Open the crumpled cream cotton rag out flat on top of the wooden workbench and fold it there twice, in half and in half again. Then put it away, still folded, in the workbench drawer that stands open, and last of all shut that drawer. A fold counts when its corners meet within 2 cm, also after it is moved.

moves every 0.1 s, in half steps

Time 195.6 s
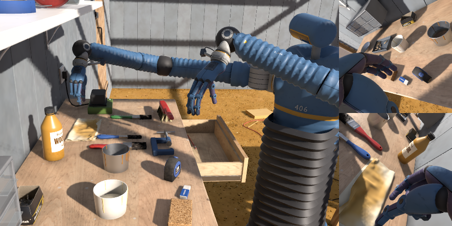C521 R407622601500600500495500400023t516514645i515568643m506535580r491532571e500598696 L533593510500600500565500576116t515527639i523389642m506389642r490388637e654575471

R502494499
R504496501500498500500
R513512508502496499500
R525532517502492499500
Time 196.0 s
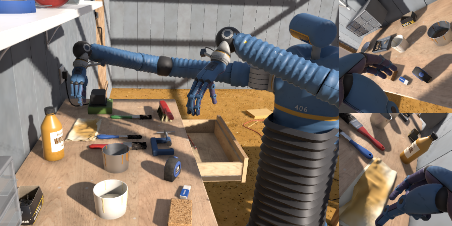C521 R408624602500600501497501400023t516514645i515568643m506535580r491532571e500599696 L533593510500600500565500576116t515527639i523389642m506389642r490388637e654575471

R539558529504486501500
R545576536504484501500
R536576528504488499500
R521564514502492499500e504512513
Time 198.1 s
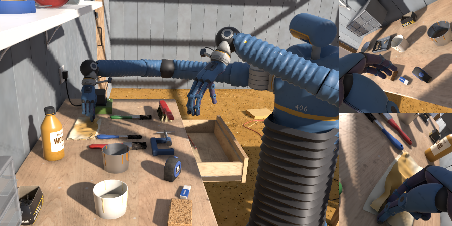C521 R416646608500600503508503400010t516521645i515555642m506535580r491532571e504604708 L533593510500600500565500576116t515527639i523389642m506389642r490388637e654575471

Ri500496501
Rt499504500i500495500
Rt499504500i500494500
Ri500494500
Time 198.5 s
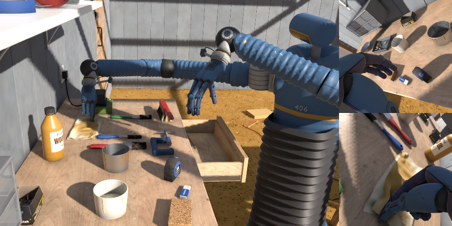C521 R416646608500600503508503400005t516523645i515550642m506535580r491532571e504604708 L533593510500600500565500576116t515527639i523389642m506389642r490388637e654575471

Rt499504500i500495500
Ri500494500
Ri500495500
Rt499504500
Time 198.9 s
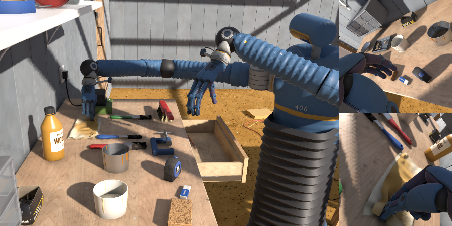C521 R416646608500600503508503400001t516524645i515543643m506535580r491532571e504604708 L533593510500600500565500576116t515527639i523389642m506389642r490388637e654575471

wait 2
Rt499499500i500498499
Rt499511500i502488494m501499499r500500498
Rt500523499i504478488m501500496r500500496
Rt501533497i506473483
Rm500500496r500500496
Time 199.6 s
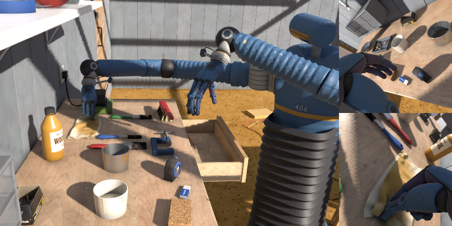C521 R416646609500600504508504400000t516524645i516540642m506536578r491532567e504604708 L533593510500600500565500576116t515527639i523389642m506389642r490388637e654575471

Rm500500496r500501496
hold
Rm500500496r500501497
Rr500501497
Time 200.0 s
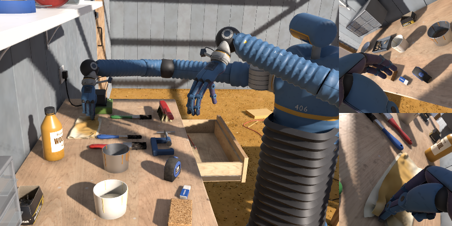C521 R416646609500600504508504400000t516524645i516540642m506536577r491533563e504604708 L533593510500600500565500576116t515527639i523389642m506389642r490388637e654575471

R504496499m501500496r500501497
R504486492500502500500m501500496r500501497
R503470484502502499500r500501497
R505448471504504501500m500500496r500501498
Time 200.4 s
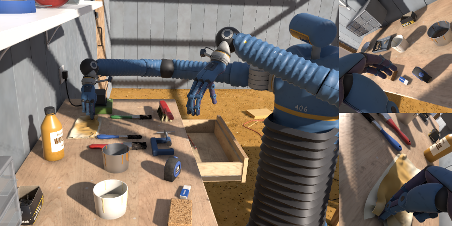C521 R416644607500600504507504400000t516525645i516540642m506536575r491534559e503604707 L533593510500600500565500576116t515527639i523389642m506389642r490388637e654575471

R507432458506506500500r500502498
R509428443506504500500
R508434432509502501500m500500496
R509446424509500501500
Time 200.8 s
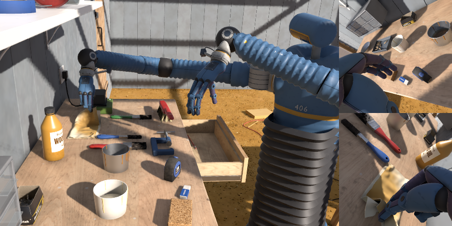C521 R417630596500600509504509401000t516525645i516540642m506537573r491536557e500601696 L533593510500600500565500576116t515527639i523389642m506389642r490388637e654575471

R510458421509500501500e478480413
R511482423511500501500m501500496e484484417
R510508425511500503500
R510532427511500503500
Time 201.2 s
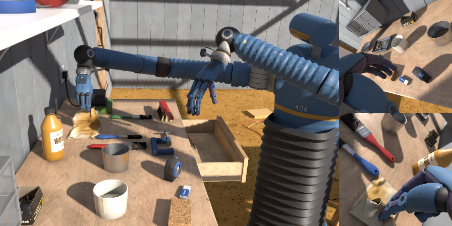C521 R418627580500599517504517401000t516525645i516540642m507537571r491536557e496597680 L533593510500600500565500576116t515527639i523389642m506389642r490388637e654575471

R508542432511500501500m500500496 L503496501
R509548444509500501500
R507548458509500501500
R506538473
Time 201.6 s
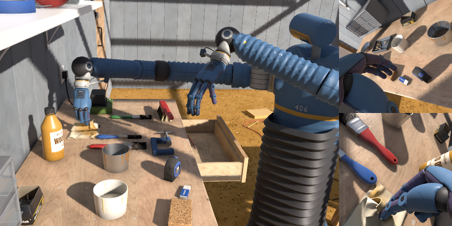C521 R419638568499597524504524403000t516525645i516540642m506537570r491536557e495600669 L533593510500600500565500576116t515527639i523389642m506389642r490388637e654575472

R505526484503500501500m500500497
Rt500522498i503485490m500499500r500498503
R504498499t499506500i500508499m500500502r500496508
R504494499500500500500t499495499i499519501m500498506r500498509
